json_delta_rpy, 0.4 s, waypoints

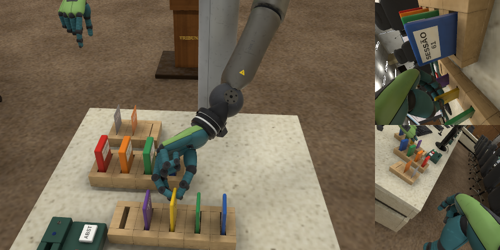R 347 -367 190, 1 4 -100, 99 13 2, 51, tips 15 2 124, 15 92 125, 6 44 74, -10 40 66, -21 39 59. L 808 29 83, 86 15 -48, -11 99 11, 3, tips 15 -39 123, 24 -58 124, 6 -56 124, -10 -43 56, -22 -42 51. Camera 1225 152 581, -78 -18 -60, -21 98 -1

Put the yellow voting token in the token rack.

{"right": {"position": {"x": 0.0, "y": -0.2, "z": -0.1}, "thumb": {"thumb_x": -0.5, "thumb_y": -0.2, "thumb_z": 0.0}, "index": {"index_x": 0.0, "index_y": 0.3, "index_z": 0.0}, "middle": {"middle_x": 0.0, "middle_y": 0.0, "middle_z": 0.1}, "ring": {"ring_x": -0.1, "ring_y": 0.1, "ring_z": -0.7}, "little": {"little_x": -0.5, "little_y": -0.1, "little_z": -0.5}}, "left": {"position": {"x": 0.1, "y": 0.2, "z": 0.1}, "grip": 0.09, "thumb": {"thumb_x": 0.1, "thumb_y": 3.2, "thumb_z": 0.2}, "index": {"index_x": 0.2, "index_y": -3.3, "index_z": 0.2}, "middle": {"middle_x": -0.1, "middle_y": -3.2, "middle_z": 0.3}, "ring": {"ring_x": -0.3, "ring_y": 0.5, "ring_z": -0.2}, "little": {"little_x": 0.6, "little_y": 0.8, "little_z": 0.7}}}
